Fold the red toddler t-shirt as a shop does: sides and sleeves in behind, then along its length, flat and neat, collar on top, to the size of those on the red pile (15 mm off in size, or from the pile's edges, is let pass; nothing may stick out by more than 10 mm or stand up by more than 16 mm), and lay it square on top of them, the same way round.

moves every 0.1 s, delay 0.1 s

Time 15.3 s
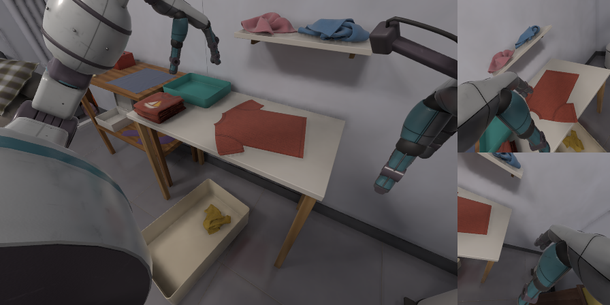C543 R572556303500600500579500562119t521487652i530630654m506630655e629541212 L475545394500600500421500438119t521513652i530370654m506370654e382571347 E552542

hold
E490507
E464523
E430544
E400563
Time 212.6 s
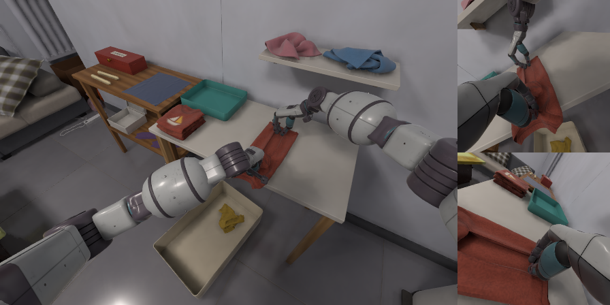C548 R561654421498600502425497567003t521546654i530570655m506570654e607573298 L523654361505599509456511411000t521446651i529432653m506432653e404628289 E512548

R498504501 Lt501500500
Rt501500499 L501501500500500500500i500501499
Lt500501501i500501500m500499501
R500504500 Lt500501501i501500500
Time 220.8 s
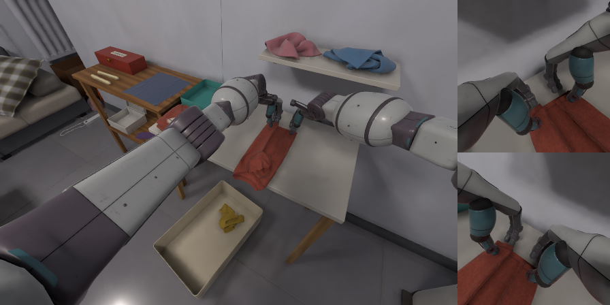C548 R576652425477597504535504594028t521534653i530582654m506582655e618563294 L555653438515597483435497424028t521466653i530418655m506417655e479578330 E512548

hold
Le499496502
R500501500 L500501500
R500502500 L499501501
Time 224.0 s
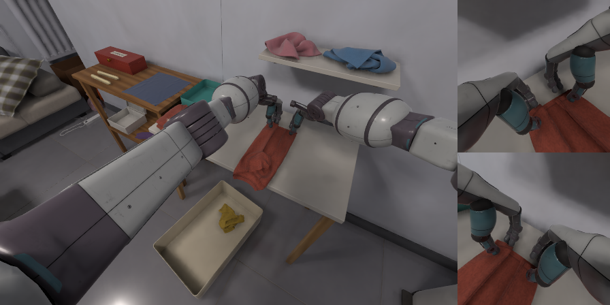C548 R576653425477597504535504594025t522535653i530581654m506580654e618563294 L555654438515597483435497424024t521465653i530421655m506420655e480575330 E512548

R498502496t500505500i500496500m500495500 L496503495t500495500i500506500m500506500
R498502497t500504500i500496500 Lt500496500i500505500m500505500
R499501498t500504500i500495500m500496500 L499502498t500496500i500507500m500505500
Rt500504500i500495500m500496500 Lt500495500i500506500m500505500
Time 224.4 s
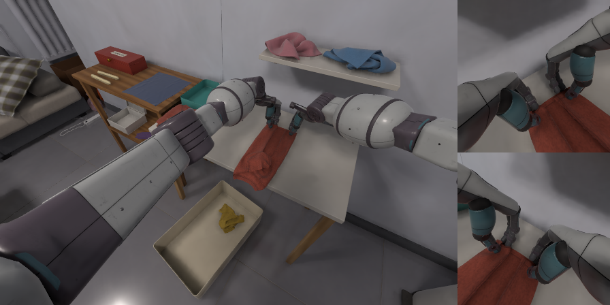C548 R576653423478597505535504594012t522542653i530576654m506574654e619563293 L554654436515597483435497424011t522459653i530429655m506427654e473580331 E512548

Rt500504500i500495500m500496500 Lt500495500i500507499m500505500
Rt499505500i500495500m500496500 L500501500t500495500i500508499m500505500
Rt499505500i500495500m500496500 Lt500494500m500505500
R500500501t500505500i500495500m500496500 Lt500493499m500505500
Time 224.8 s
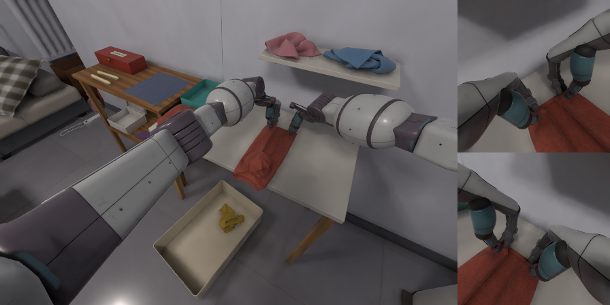C548 R576653423477597504535504594003t522546654i530570655m506569654e620562293 L554654436515597483435497424002t522455654i530434655m506432654e472580331 E512548

Rt500506500i500494500m500496501 L500500500t500497499i500503499m500505500
Rt500507499i500494499m500495500 Lt500492498i500506498m500501499
Rt500507499i500494499m500494500 Lt501487497i499510497m500501499
Rt500507498m500498499 Lt501482494i499513495m500502498
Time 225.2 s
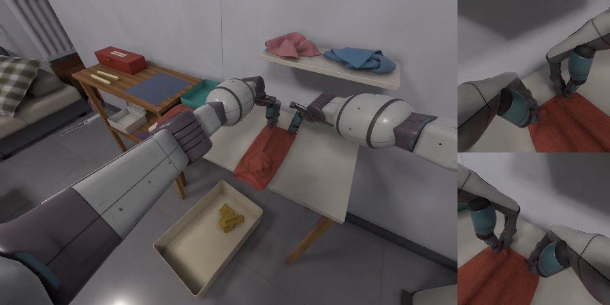C548 R576653423477597504535504594000t521549655i530565656m506565655e619562293 L554654436515597482435496424000t522455654i530435656m506438654e471580331 E512548

Rt501513496i499491497m500497498 Lt501481494i499514495m500503498
Rt502518494i499489496m500495497 Li499515495
Rt502518494i499489496m500494497
L501501501
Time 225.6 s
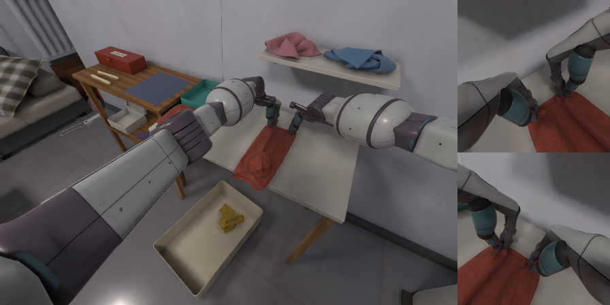C548 R576653423477597504535504594000t521551654i530563655m506565655e619562293 L554654436515597482435496424000t521452654i530434656m506438653e472580331 E512548

hold
Rm501494497 Lt502481494
L500501500
hold
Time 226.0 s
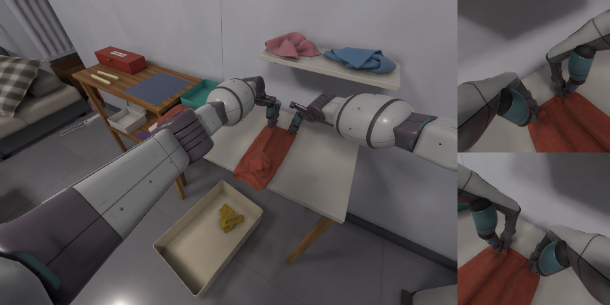C548 R576653423477597504535504594000t520551654i530562655m505565655e619562293 L554654436515597482435496424000t521453654i530435655m506438653e472580331 E512548

hold
R500498500 L500498500
R500495499 L500495499
R500492499t502516494i499490496 L499493499
R499491499t502511496i500493497m501496498 L499493499
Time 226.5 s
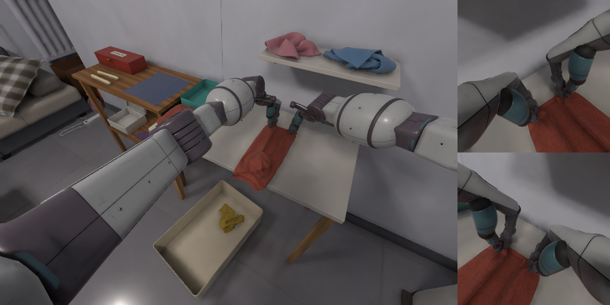C548 R575652422477597504535504594000t520551654i530562655m505565655e620562293 L554653436515597482435496424000t521453654i530435655m506438653e471580331 E512548

R499492499t502510497i500494498 L499492499
R500494499 L499492498
R500496499
L500499500
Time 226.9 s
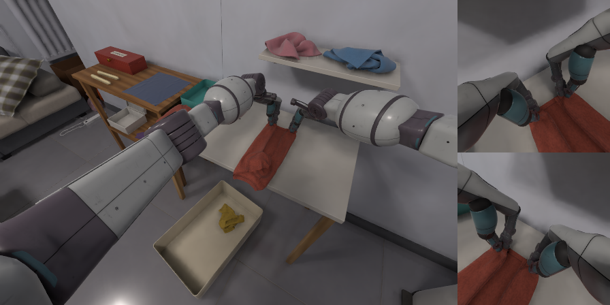C548 R575649422477597504535504594000t520550654i530561655m506564655e621560292 L553649435515597483435496424000t521453654i530435655m506438653e467581332 E512548

L501500500
hold
hold
hold
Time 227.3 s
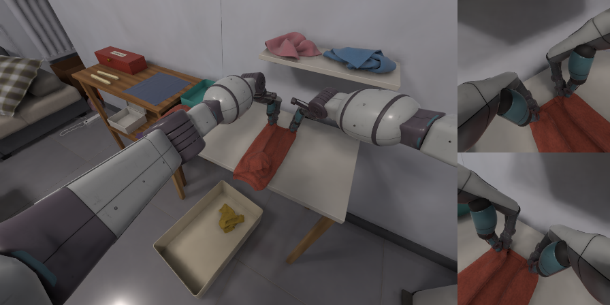C548 R575648422477597504535504594000t520550654i530562655m506564655e621560292 L554649435515597482435496424000t521453654i530435655m506438653e467581332 E512548

R498493496503500499500 L497493497502500498500
R496485492505500498500 L495485493504500497500
R495480490505500497500e514488491 L492481490506500497500e456514500
R494480489505500497500e512489492 L493480489506500497500
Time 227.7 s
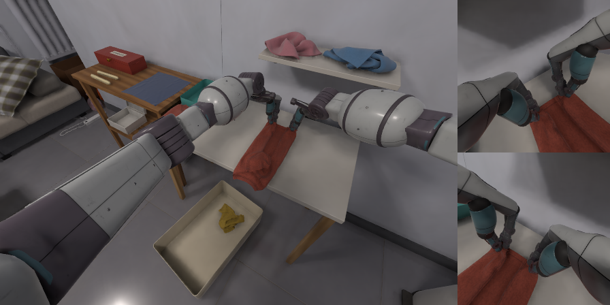C548 R574645420479597509535499594000t520550654i530562655m506564655e624559290 L552645433517598486435501424000t521453654i530435655m506438653e460584331 E512548

R494482489505500497500e512492491 L492484488505500497500
R495485489505500497500t502512497e511495491 L493485489504500496500
R494485489504500497500t502513496i499493497m500496498e510495492 L493486488504500496500
R493484488504500498500t502512497i499494498e510495492 L492484488503500497500
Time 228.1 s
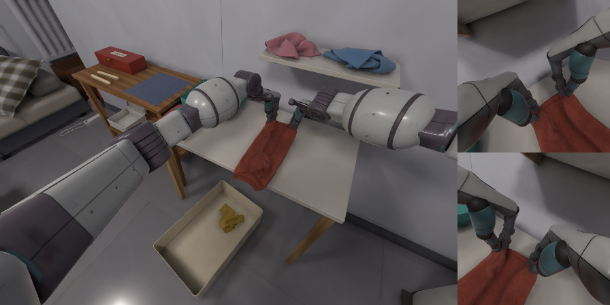C548 R572637416484597516535490593000t520550654i530562655m506564655e629556286 L550638429522597495435510424000t521453654i530435656m506438653e444589331 E512548

R492485486503500498500 L491485487503500498500
R493485488503500498500t502513496i499494498 L492485488503500498500
R496491492t502511496i499495498 L495491492
L498497497500501499500
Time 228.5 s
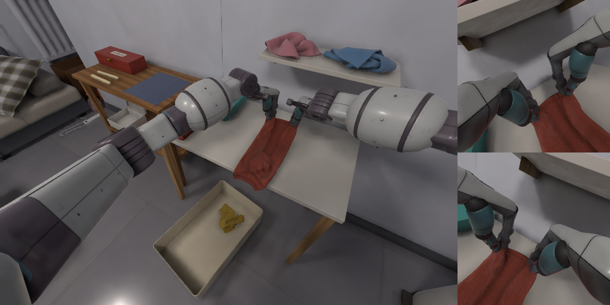C548 R570630411487597521535484592000t520550654i530562655m506564655e633553283 L546631425525597500436516425000t521453654i530435655m506438653e433591329 E512548

R500501500500500500500t502511497
R500501501m500497499
hold
L500499500
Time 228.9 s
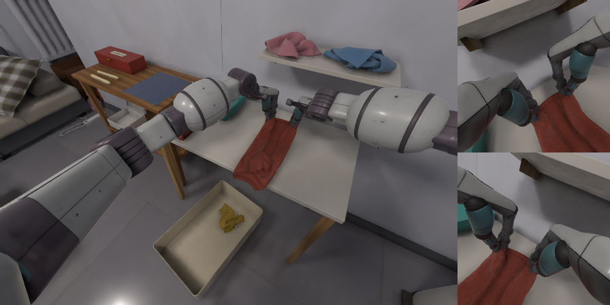C548 R569630410487597522535484592000t520549655i529561654m506564655e634553282 L546631424525597499435516425000t521453654i530435656m506438653e432591328 E512548

hold
hold
L500499500
R500500499
hold
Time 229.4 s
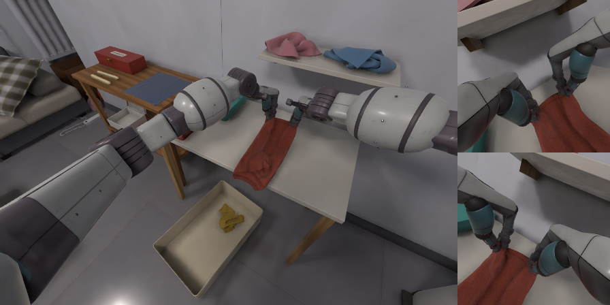C548 R569630410487597522535484592000t520549655i529561654m506564655e634553282 L546631424525597499435516425000t521453654i530435656m506438653e432591328 E512548

hold
hold
hold
hold
R496494494501500499500 L496495494501500499500
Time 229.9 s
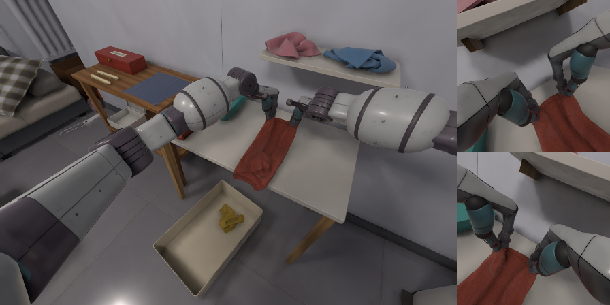C548 R569630410487597522535484592000t520549655i529561654m506564655e634553282 L546631424525597499435516425000t521453654i530435656m506438653e432591328 E512548

R493488488503500498500 L493489488503500498500
R491485485504500498500 L490486485504500498500
R491487484504500498500t503513496i500495498e506495494 L490487484504500498500
R491490485503500498500t503514496i500494498m500496498 L491489484503500498500
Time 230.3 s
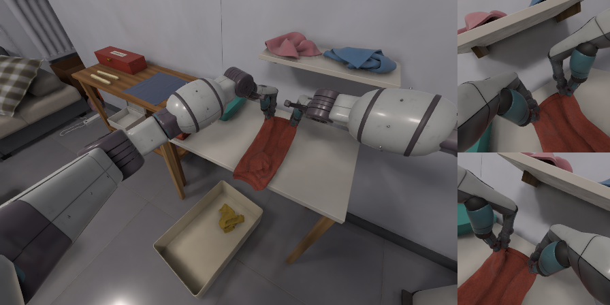C548 R567626406489596526534479592000t520549655i529561654m506564655e636553280 L544626420527596503436521426000t521453654i530435655m506438653e426593327 E512548

R491491485503500498500t502512496i500495498m500497498 L492491484503500498500
R491493484503500498500t503514496i500494498m501496498 L490493484503500498500
R490492484503499498500t503515495i499493497 L490492484503500498500
R489492483503499498500t503514496i499494498 L490492483503500498500
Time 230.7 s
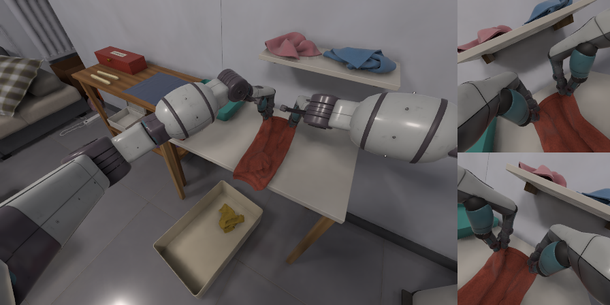C548 R563622399492595531534474590000t520550654i530561654m506564655e638552277 L540623413530595509437527427000t521453654i530435655m506438653e417595323 E512548

R489492482503500498500t502512497i499494498e503498496 L490493482503500498500e478503491
R489493482503500498500e503498497 L489493482503500497500
R489494482503500498500t502513496i500492497m500496498e502500497 L489494482503501498500
R489497481503500498500t502514495m500495498e502503497 L489496481502501498500
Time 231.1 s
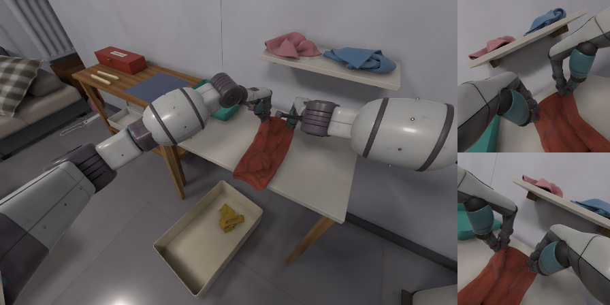C548 R558618392495593535532468589000t520551655i530562655m506564655e640552276 L535619406533593514438532428000t521453654i530435655m506438653e408597319 E512548

R489496482503500498500t503516495i499491497e501502498 L489496482503500498500
R489499482503500498500t502514496e500504499 L489500481503500498500
R489499483503500498500t502515495e500504499 L490499482503500498500
R488502482503500497500t502514496e499506500 L489502481503500498500
